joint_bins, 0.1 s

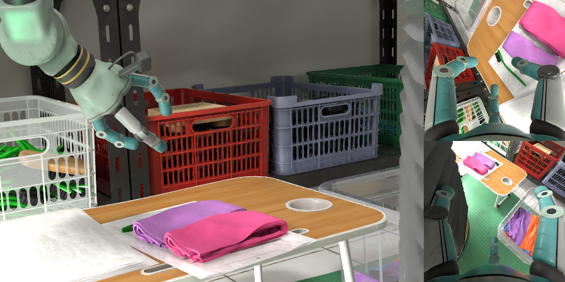R joints 10 43 -42 115 95 -48 67, 356 -53 457, 18 87 -46, 91 -32 -25, 142, tips 0 -82 147, 71 41 147, -71 41 147. L joints 61 84 -121 80 10 39 97, 362 524 420, 58 -45 -67, -78 -54 -32, 68, tips 0 43 146, 37 -21 146, -36 -21 147. Torso joints 30. Camera -608 178 594, 95 24 -19, 24 -97 -5

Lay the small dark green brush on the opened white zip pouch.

128 128 128 128 128 128 128 255 128 128 128 128 128 128 128 128 128 128 128 128 128 128 128 128 162 128 128 128 128 128 128 128 128 128 128
